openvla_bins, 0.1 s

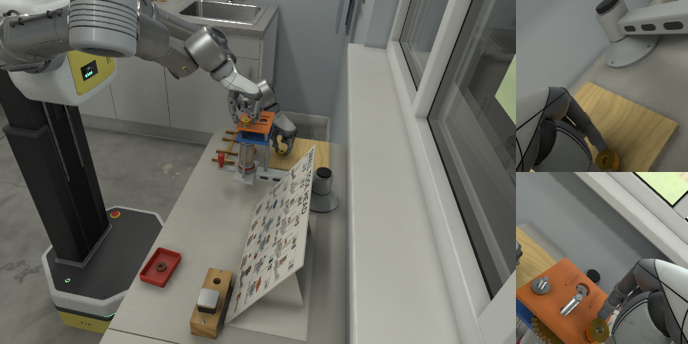R -36 -151 1053, -6 80 60, 100 7 1, 18, tips 15 27 134, 17 75 135, 7 47 74, -11 44 66. L 91 -79 1396, -5 79 61, -86 -35 38, 12, tips 15 -31 134, 16 -68 136, 7 -49 67, -11 -47 60. Base. Camera 816, 5 -79 -61

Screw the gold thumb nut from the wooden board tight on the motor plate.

128 128 128 130 94 103 44 128 128 128 128 128 128 128 128 128 128 128 129 128 128 128 128 128 128 0 128 128 128 128 128 128 128 128 128 128 128 128 128 128 128
